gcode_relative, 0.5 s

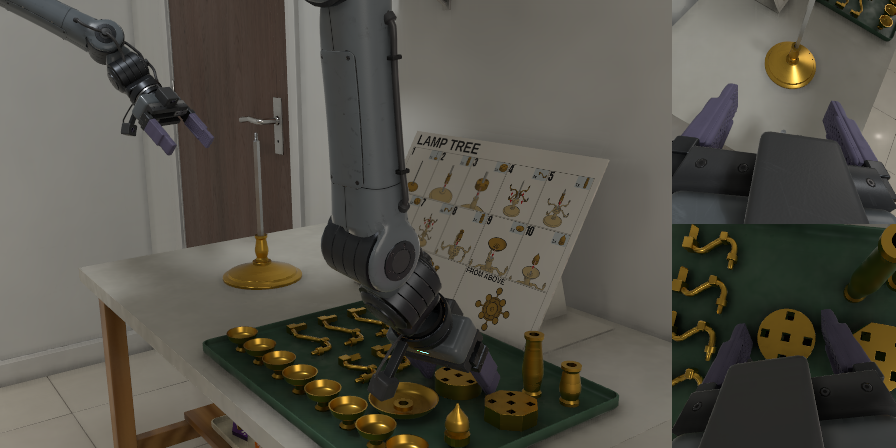R 259 -517 25, 66 12 -74, 18 -98 0, 76. L 362 238 238, 16 -75 -64, -98 -21 0, 94. Base. Camera -458 -1063 450, 66 71 -25, 73 -69 -2

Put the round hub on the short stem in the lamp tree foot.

T1 G91 G1 X0.1 Y-0.4 Z1.4 A0.0 B0.0 C0.0 S48.4
